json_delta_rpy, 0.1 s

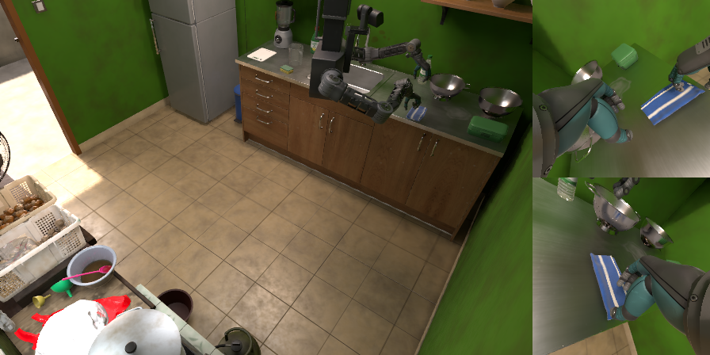R 552 132 295, 6 2 -100, 86 51 6, 44, tips 15 17 124, 24 77 126, 6 76 125, -10 40 66. L 581 321 412, 0 1 -100, -93 36 0, 44, tips 15 -17 124, 21 -76 126, 4 -76 125, -13 -77 122. Base. Camera 203 -2080 1575, -20 70 -69, 96 28 0

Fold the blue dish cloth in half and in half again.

{"right": {"position": {"x": 3.3, "y": 1.4, "z": 0.8}, "rotation": {"roll": -0.2, "pitch": 0.2, "yaw": 3.9}}}
